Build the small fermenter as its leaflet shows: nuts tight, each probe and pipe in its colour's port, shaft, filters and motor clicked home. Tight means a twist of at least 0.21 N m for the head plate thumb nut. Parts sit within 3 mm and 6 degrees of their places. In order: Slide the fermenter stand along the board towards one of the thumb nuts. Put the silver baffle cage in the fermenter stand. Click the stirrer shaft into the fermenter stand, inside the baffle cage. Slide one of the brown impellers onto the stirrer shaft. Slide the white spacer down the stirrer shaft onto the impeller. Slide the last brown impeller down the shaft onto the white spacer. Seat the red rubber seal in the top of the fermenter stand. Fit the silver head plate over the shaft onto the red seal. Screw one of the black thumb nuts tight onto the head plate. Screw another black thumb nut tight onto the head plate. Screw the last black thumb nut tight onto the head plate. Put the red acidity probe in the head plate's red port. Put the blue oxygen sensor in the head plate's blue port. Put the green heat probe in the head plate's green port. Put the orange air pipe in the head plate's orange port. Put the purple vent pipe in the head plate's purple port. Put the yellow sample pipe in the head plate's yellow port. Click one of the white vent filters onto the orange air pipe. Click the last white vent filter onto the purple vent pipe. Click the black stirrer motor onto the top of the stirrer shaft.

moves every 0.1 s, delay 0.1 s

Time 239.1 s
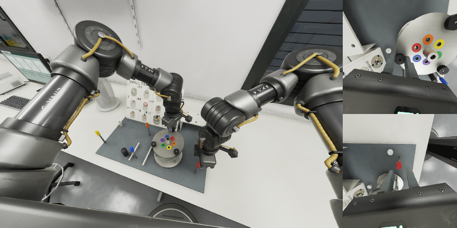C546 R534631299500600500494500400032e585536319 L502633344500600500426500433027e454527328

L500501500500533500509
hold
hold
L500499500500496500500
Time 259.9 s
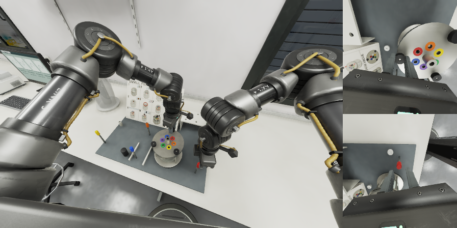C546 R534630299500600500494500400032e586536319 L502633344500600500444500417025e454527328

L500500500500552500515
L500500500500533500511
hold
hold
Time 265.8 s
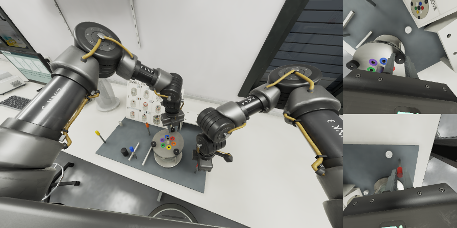C546 R534642300500600500494500400015e585547321 L502634344500600499593500536026e453527329

R499477501 L500499501501553500500e498502501
R500471500 L500499500500543500500
R500472500 L499499500500532500500
R500482500 L499499500500527500500
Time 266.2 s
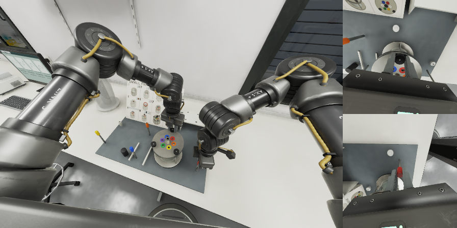C546 R534635300500600500494500400015e586539319 L502633344500600500592500460025e454527328

L499499500500526500500e497501501
L499499500500526500500e496504502
L499499501500527500500
L499499500500527500500
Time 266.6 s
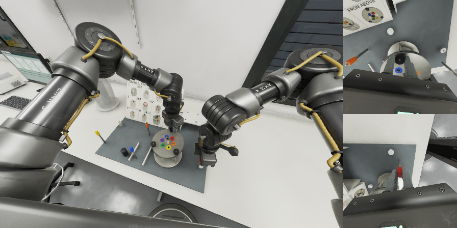C546 R534629300500600500494500400015e586535318 L502634344500600500566500425025e453528329

L499499500500527500500e499499500
L499499500500527500500e498502501
L499499500500527500500
L498499500500528500500
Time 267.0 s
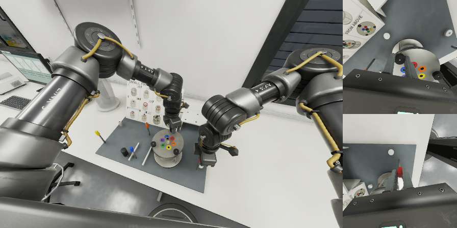C546 R534629300500600500494500400015e586535319 L502633344500600500534500406026e453528329

L499499500500527500500e500499500
L499500501500527500500e498502501
L500500501500527500500
L499499500500527500500
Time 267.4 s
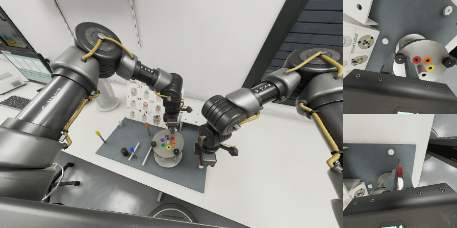C546 R534629300500600500494500400015e586536319 L502634344500600500501500400028e453528329

L500499500501526500500e500500500
L500499500500526500500e497504502
L500500500500526500500
L499500501500526500500
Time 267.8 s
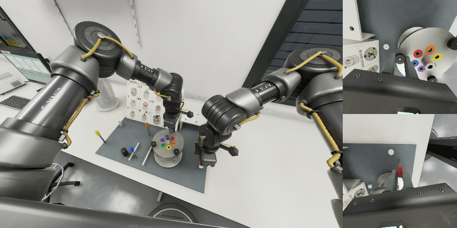C546 R534629300500600500494500400015e586535318 L502633344500600500459500409026e453527329

L500499500500526500500e502498499
L501499500500517500500
hold
L500500500
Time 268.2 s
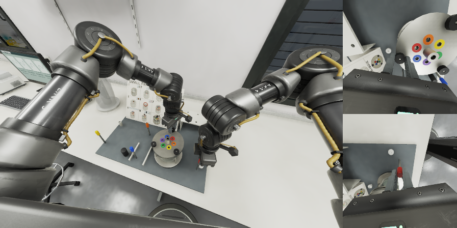C546 R534629300500600500494500400015e586536318 L502633344500600500432500426027e454527328

hold
hold
hold
L500500500500500500515
L500500500500500500509
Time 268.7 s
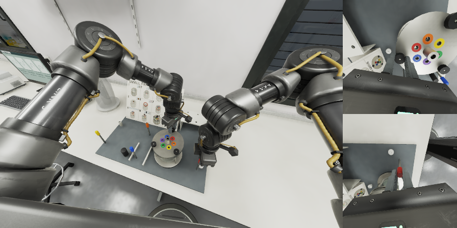C546 R534629300500600500494500400015e586536319 L502633344500600500432500427027e454527328

hold
hold
hold
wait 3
L500494500
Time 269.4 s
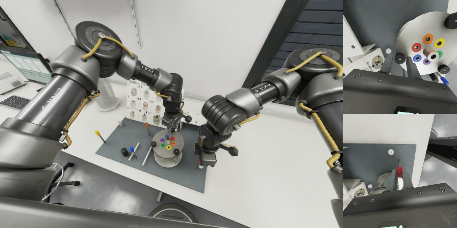C546 R534629300500600500494500400015e586536319 L502634344500600500432500427036e454527328

L500483499
L491476497500496500500
L475476494500489500500
L459481491500484500500
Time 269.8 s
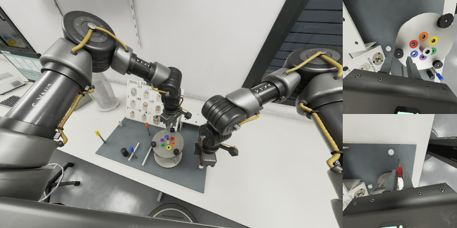C546 R534629300500600500494500400015e586536318 L499626344500600500435500424036e451523327

L449486490500482500500
R496495503500499499500 L445491489500482500496
R493486507500496500500 L445494488500482500500
R489474513500493500500 L446495487500482500500
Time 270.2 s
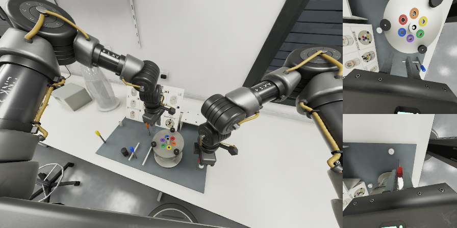C546 R533628301500600500496500400015e586535318 L478621339500600501457501410032e431517326

R485462518500490500500 L447495487499482500500e443504489
R481456520500488500500e490460489 L447495487499483500500e444506486
R478454521500487500500e486452484 L444495488500483500500
R475456523500486500500e482457484 L445494487500483501500e445506478
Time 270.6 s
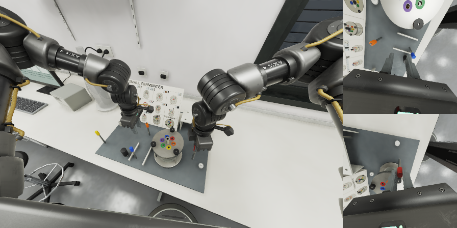C546 R526612308500600500511500401015e583523315 L455619333501600500482500402032e407518321

R473459525500486500500e478468488 L446494486499483501500e446512475
R470466530500486500500e473479492 L454495488499485501500
R467478535500486500500e465489496 L467497492500488500500
R467492536500487500500e461498500 L481498497500493500500
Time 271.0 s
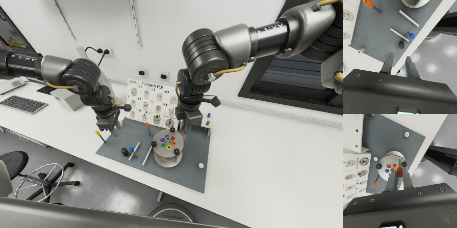C546 R514595320500600499532499405015e574508310 L435616328500600500505500400032e385521310

R470505533500489500500e463506503 L492499500
R479515524500493501500e473511505
R491522512501497501500e488514507 L501500500
R500519502501499500500
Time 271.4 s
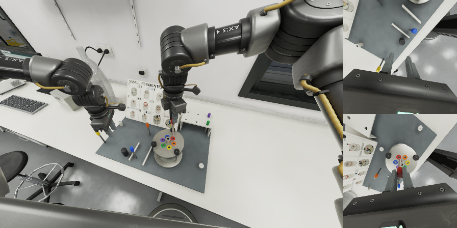C546 R503598332500600498544498410015e559509310 L431616327501600500509500400032e380521306

hold
hold
R500500499
hold
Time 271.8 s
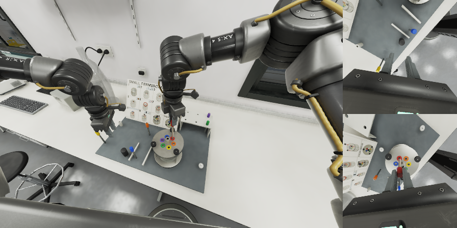C546 R503602332500600499545499411015e558512312 L431616327500600500509500400032e379522306

hold
hold
hold
hold
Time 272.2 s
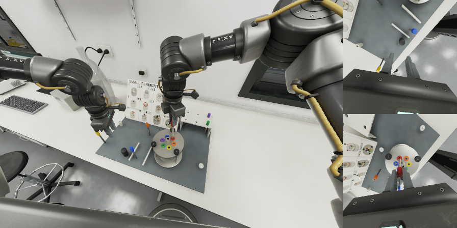C546 R503602332501600499545499411015e558512312 L431616327500600500509500400032e380521306

hold
R500504501
R500507502
R500508502
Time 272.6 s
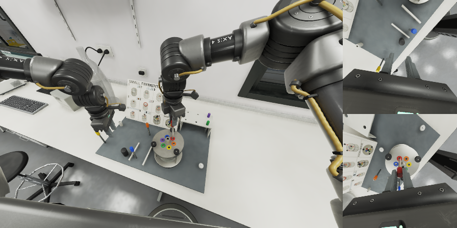C546 R503603332501600499545499411015e558513312 L431616327500600500509500400032e380521306

R501507501
R501507500
R500506499
R500504499
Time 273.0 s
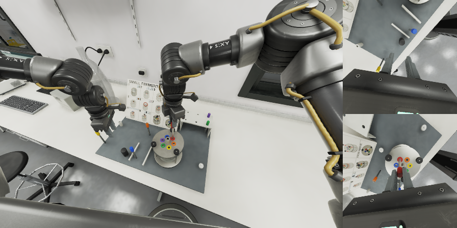C546 R503606332500600499545499411015e558515313 L431616327500600500509500400032e379521306

hold
hold
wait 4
R501499501
hold
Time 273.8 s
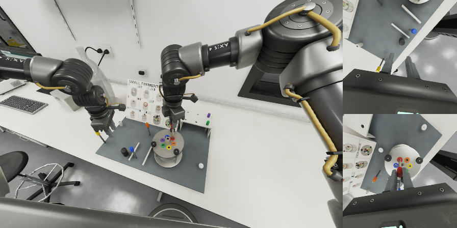C546 R503607332500600499545499411015e558516314 L431616327500600500509500400032e379521306

hold
R501500500501500500500
hold
R500502500
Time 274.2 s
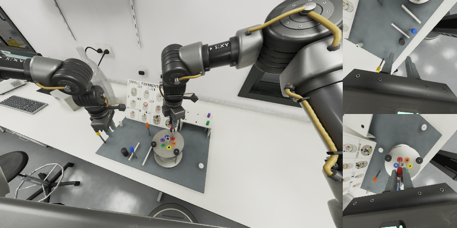C546 R503607332500600499545499411015e558516314 L431616327500600500509500400032e380521306

R500511500
R499522501
R499532501
R500536500
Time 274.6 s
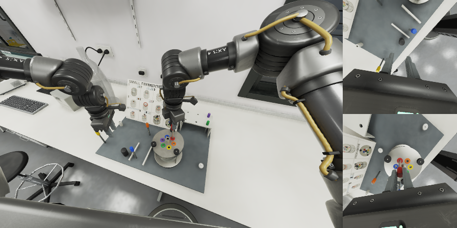C546 R503612333500600499545499411015e557519315 L431616327500600500509500400032e379522306

R500538500
R500536499
R500525499
R500515500500500500515
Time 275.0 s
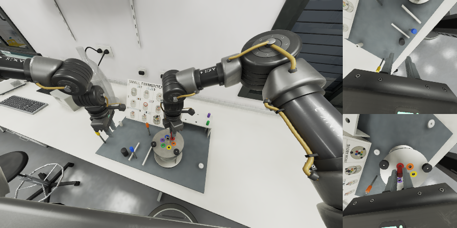C546 R503627332500600499545499411015e556530318 L431616327500600500509500400032e379521306

R500506500500500500507
hold
hold
hold
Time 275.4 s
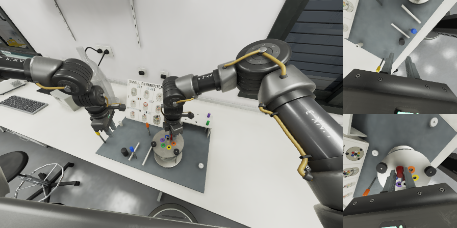C546 R503631332501600499545499411022e555533319 L431616327500600500509500400032e379522306

hold
hold
hold
R500490500e500489497 L509506496500503500500
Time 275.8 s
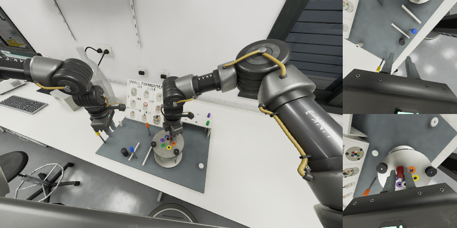C546 R503631332501600499545499411022e555533319 L431616327500600500509500400032e379521306

R502480501 L519514492500508500500
R510474506 L529523486500513500500
R521474512500500501510 L535528483500516500500
R533482518 L532525486500513500500
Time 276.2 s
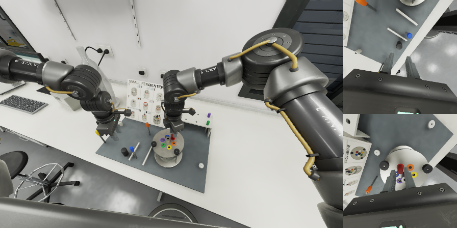C546 R505624333501600499545499411022e558527318 L438622324500600500498500400032e386524312

R543491523 L524519490500510500500
R545497524 L512510494
R544498525
R542500524
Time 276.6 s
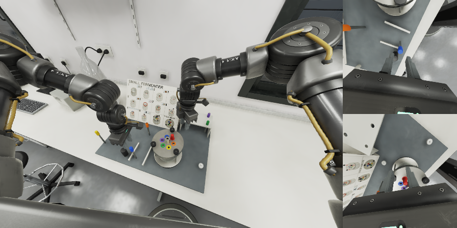C546 R520619342499600499545499411032e570524317 L448630319500600500484500401032e395529320

R543503523e523499497
R544507523
R545511524
R544516523501500499500
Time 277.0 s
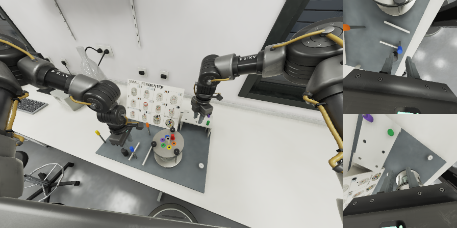C546 R539620353500600499545499411032e582524316 L448630319500600500484500401032e396529320

R539517521
R530514516e515519502
R520509511e512515501
R510505505e504507501
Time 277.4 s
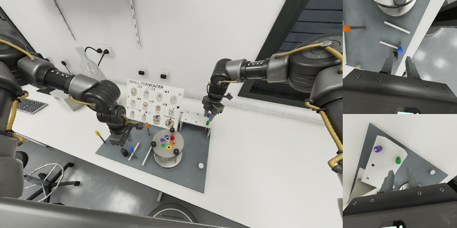C546 R555627362500600500545500411032e588531317 L448630319500600500484500401032e396529320

hold
hold
hold
hold
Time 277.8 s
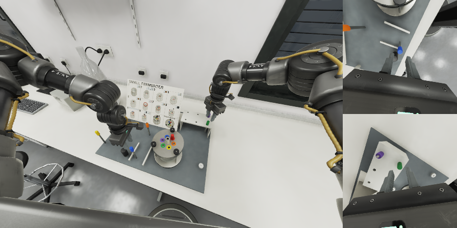C546 R558628364500600500545500411032e590533317 L448630319500600500484500401032e396529320

L500509500
L500518501
L499521501e503514505
L500518501
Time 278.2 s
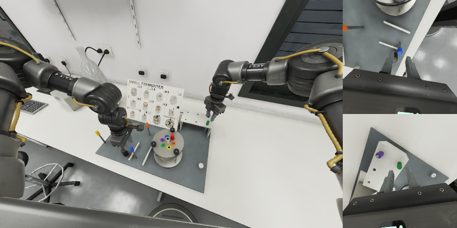C546 R557628364500600500545500411032e590532317 L448634320500600500484500401032e396533321

L500515500
L500512499
L500508500
hold
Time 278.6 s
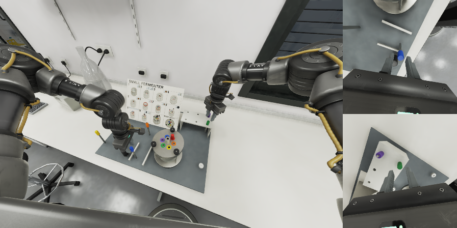C546 R558628363500600500545500411032e590532317 L448641320500600500484500401032e397537323

hold
L500500499500500500468
hold
hold
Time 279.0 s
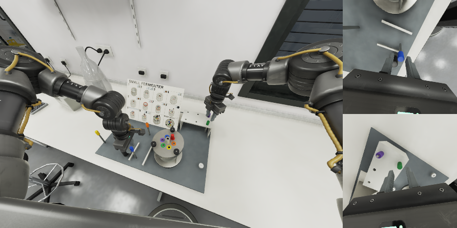C546 R558628363500600500545500411032e590532317 L448641320500600500484500401028e397538323

hold
hold
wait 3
L500497500
L500487500
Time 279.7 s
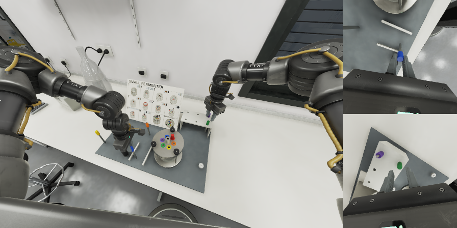C546 R558628363500600500545500411032e590532317 L448641320500600500484500401015e397538323

L500477500
L500472500
L500473499
L500483500
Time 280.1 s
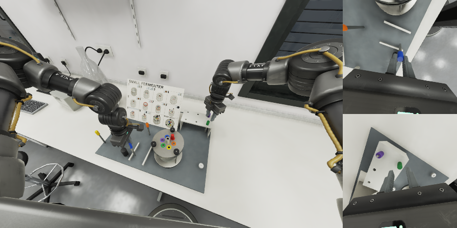C546 R558628363500600500545500411032e590532317 L448633320500600500484500401015e396532321

L500494500
hold
hold
L506492501500504500500
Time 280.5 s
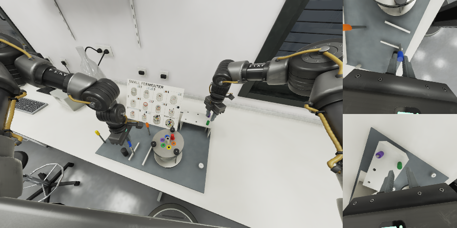C546 R558628363500600500545500411032e590532317 L448629320500600500484500401015e395528320

L512482502500507500500e512483500
L520471505500511500500e517474499
L526464508500515500500e521469497
L529459509500517500500e523469495
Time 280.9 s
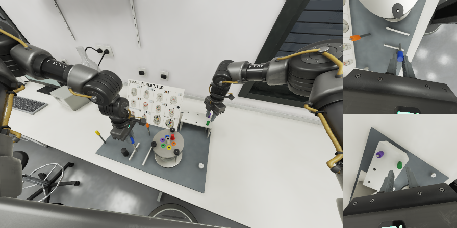C546 R558628364500600500545500411032e590532317 L454621322500600500471500404015e400523320

L529458510500517500500e522470494
L530459510500517500500e523472494
L531462510500517500500e526474494
L535468511500518500500
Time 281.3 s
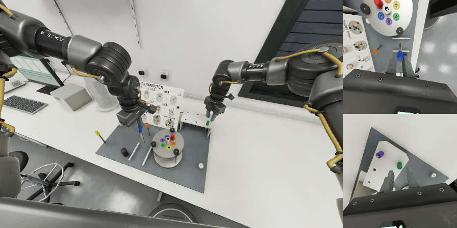C546 R558628363500600500545500411032e590532317 L466603326500600500448500415015e409509317

L539475512501518500500
L543486513501517500500
L544495514500517500500
L540505512500515499500
